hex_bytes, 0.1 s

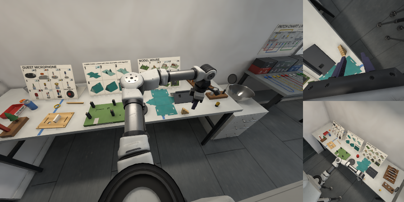R 268 468 446, 0 100 -1, -29 0 -96, 45. Base. Camera 650, 0 70 71, 100 0 0

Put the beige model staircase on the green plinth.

7D57778817FC80A72497D800800800
